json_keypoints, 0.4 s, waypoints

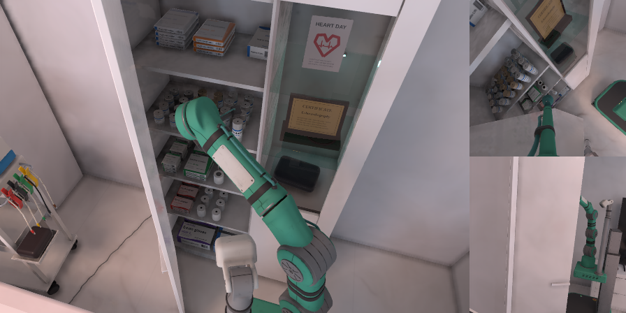R 419 358 1238, 53 2 -85, -52 -79 -34, 40. Camera -278 130 1995, 66 17 -73, 27 -96 3
{"arm": {"points": [355.7, 356.5, 1339.9, 434.5, 382.1, 1248.1, 403.6, 334.8, 1227.9]}}

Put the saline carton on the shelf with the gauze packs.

{"arm": {"points": [405.2, 321.1, 1349.7, 508.9, 340.2, 1285.1, 492.1, 284.8, 1269.5]}}
